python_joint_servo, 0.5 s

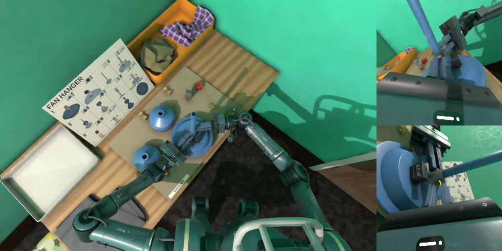R joints 60 -3 -61 50 -49 59 12, 500 203 117, -22 97 -11, 11 13 99, 12. L joints 51 84 -89 123 83 30 -53, 456 238 116, 81 -59 0, -48 -65 -59, 9. Torso joints 295. Base. Camera 210 221 1059, 30 2 -95, 8 -100 0
right.servo_j([1.039, -0.046, -1.070, 0.867, -0.856, 1.029, 0.201])
right.gripper.move(0.012)
left.servo_j([0.899, 1.458, -1.557, 2.140, 1.455, 0.519, -0.931])
left.gripper.move(0.009)
torso.move(0.295)
base.move(0.000, 0.000, 0.000)

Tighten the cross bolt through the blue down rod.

right.servo_j([1.039, -0.044, -1.073, 0.872, -0.859, 1.023, 0.204])
right.gripper.move(0.000)
left.servo_j([0.900, 1.459, -1.556, 2.142, 1.448, 0.522, -0.913])
left.gripper.move(0.024)
